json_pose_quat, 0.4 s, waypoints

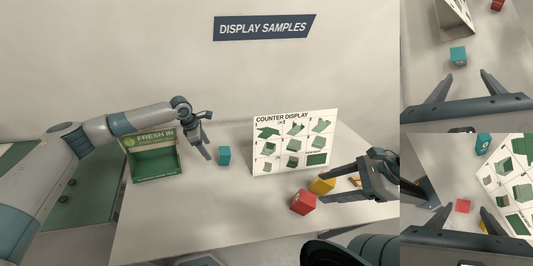R 280 -495 176, 26 31 -91, 76 -65 -1, 86. L 560 -142 136, -7 -40 -91, -99 16 1, 86. Base. Head -11 45. Camera 134 -19 683, 70 -14 -71, -20 -98 0
{"right": {"position": [0.280, -0.495, 0.176], "rotation": [0.090, -0.889, -0.408, -0.188], "gripper": 0.086}, "left": {"position": [0.560, -0.142, 0.136], "rotation": [0.161, 0.634, -0.745, 0.131], "gripper": 0.086}, "base": [0.000, 0.000, 0.000], "head": [-0.200, 0.780]}

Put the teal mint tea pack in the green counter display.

{"right": {"position": [0.252, -0.510, 0.130], "rotation": [0.089, -0.895, -0.392, -0.195]}, "left": {"position": [0.573, -0.196, 0.130], "rotation": [0.167, 0.625, -0.750, 0.137]}, "head": [-0.198, 0.779]}
